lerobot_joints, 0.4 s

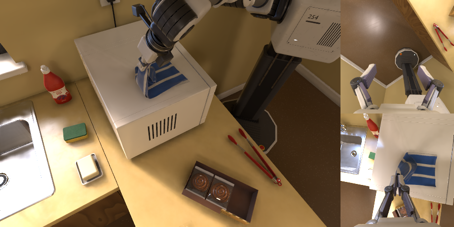R joints 126 22 28 -41 -98 102, 618 -596 415, -21 -43 -88, -83 56 -7, 3. L joints 155 0 86 0 -69 0, 564 247 400, 0 0 -100, 0 -100 0, 96. Torso joints 774. Camera 1034 -419 844, -54 -12 -84, -27 96 4
{"right_j1.pos": 125.6, "right_j2.pos": 22.4, "right_j3.pos": 28.2, "right_j4.pos": -41.4, "right_j5.pos": -97.5, "right_j6.pos": 102.0, "right_grip.pos": 3, "left_j1.pos": 155.1, "left_j2.pos": 0.0, "left_j3.pos": 86.1, "left_j4.pos": 0.0, "left_j5.pos": -68.9, "left_j6.pos": 0.0, "left_grip.pos": 100, "t1.pos": 774.3}

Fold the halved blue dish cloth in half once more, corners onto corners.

{"right_j1.pos": 125.7, "right_j2.pos": 22.4, "right_j3.pos": 28.2, "right_j4.pos": -41.4, "right_j5.pos": -97.5, "right_j6.pos": 102.0, "right_grip.pos": 3, "left_j1.pos": 155.1, "left_j2.pos": 0.0, "left_j3.pos": 86.1, "left_j4.pos": 0.0, "left_j5.pos": -68.9, "left_j6.pos": 0.0, "left_grip.pos": 100, "t1.pos": 774.3}
